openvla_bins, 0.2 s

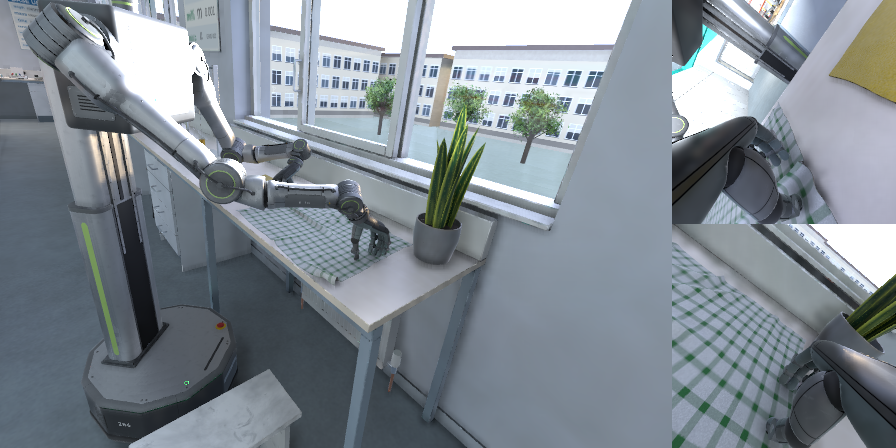R 94 93 1052, -8 90 42, 76 -22 61, 52, tips 18 21 148, 25 91 149, 5 91 149, -15 91 144, -33 94 130. L -227 -106 1430, 11 99 13, 75 -17 63, 52, tips 18 -20 148, 25 -90 149, 5 -90 149, -15 -91 145, -33 -94 130. Camera 1380, 9 -91 -41

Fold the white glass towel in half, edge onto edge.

128 129 128 128 128 128 117 128 128 128 128 128 128 128 128 128 128 128 128 128 128 128 128 128 128 128 128 128 116 128 128 128 128 128 128 128 128 128 128 128 128 128 128 128
